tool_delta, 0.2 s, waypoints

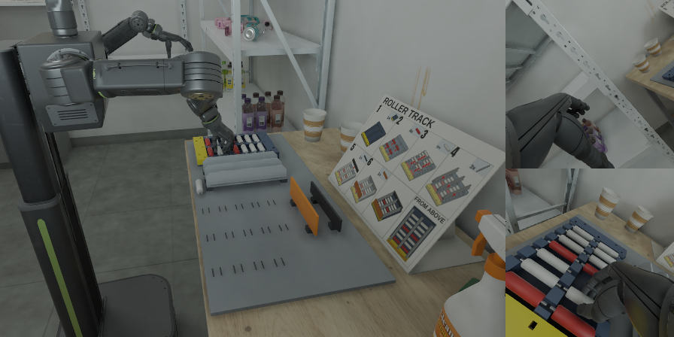R -111 502 1106, -24 96 14, 95 21 21, 13, tips 13 24 105, 19 49 105, 5 49 106, -8 36 47, -18 35 43. L -302 260 1518, 30 95 9, -91 31 -27, 81, tips 13 10 103, 18 -89 104, 3 -90 105, -11 -90 102, -24 -88 86. Base. Camera 541, 0 46 89, 100 0 0

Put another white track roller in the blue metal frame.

R499500503500499500488t499514496i499494498m500493497r500499500l501499501 L500500500t500500500 B500500500
